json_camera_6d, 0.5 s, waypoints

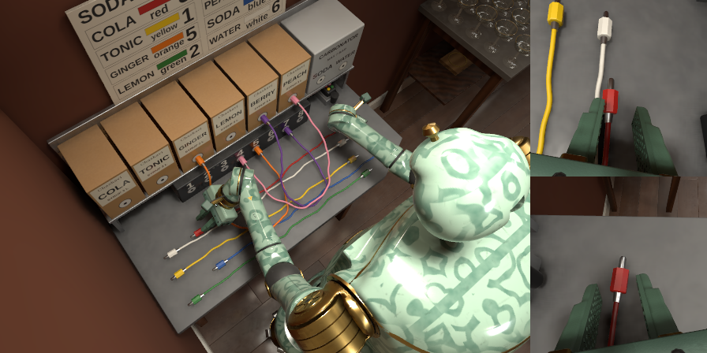R 300 -200 1390, 36 -14 92, 81 53 -24, 34. L -185 137 1215, -59 58 56, -45 -81 38, 28. Base. Camera 1212, 2 -43 -90
{"right": {"position": [0.300, -0.200, 1.390], "rotation": [0.456, -0.835, -0.309, 0.813, 0.532, -0.237], "gripper": 0.034}, "left": {"position": [-0.185, 0.137, 1.215], "rotation": [-0.672, 0.028, -0.740, -0.447, -0.812, 0.376], "gripper": 0.028}, "base": [0.000, 0.000, 0.000]}

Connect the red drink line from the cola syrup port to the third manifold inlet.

{"right": {"position": [0.305, -0.197, 1.418], "rotation": [0.465, -0.832, -0.303, 0.808, 0.539, -0.238], "gripper": 0.034}, "left": {"position": [-0.195, 0.161, 1.235], "rotation": [-0.627, 0.102, -0.772, -0.552, -0.758, 0.348], "gripper": 0.026}, "base": [0.000, 0.000, 0.000]}
